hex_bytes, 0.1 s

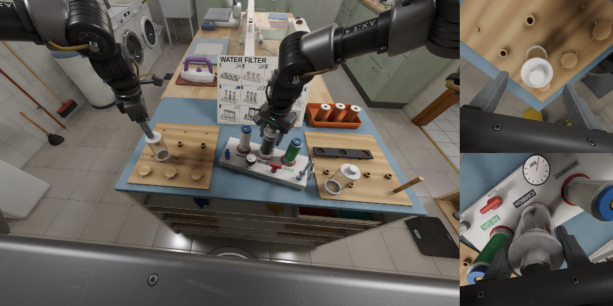R 147 447 401, 0 100 0, -77 0 64, 56. L -279 396 409, 0 100 0, 42 0 -91, 77. Camera 1467, 0 80 60, 100 0 0

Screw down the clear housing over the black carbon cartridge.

7FC7FC80080180093B93A8008008008008008004D8
